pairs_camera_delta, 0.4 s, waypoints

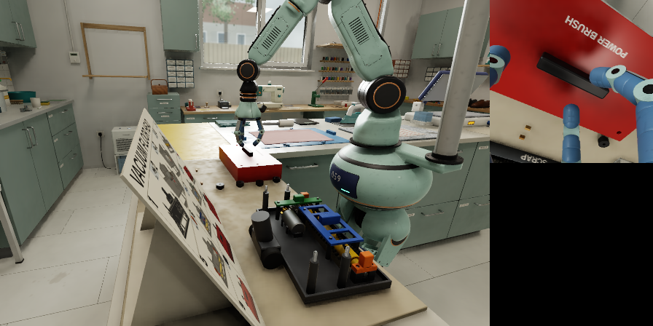R 9 -80 969, -2 94 33, 31 32 -90, 68, tips 0 -69 147, 25 14 147, -24 14 147. Base. Camera 353, 2 -94 -33

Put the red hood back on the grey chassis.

position x=-1 y=+27 z=+9 grip=+1 thumb thumb_x=+0 thumb_y=-1 thumb_z=+0 index index_x=+0 index_y=+0 index_z=+0 middle middle_x=+0 middle_y=+0 middle_z=+0 | base forward=+0 left=+0 turn_left=+0.0
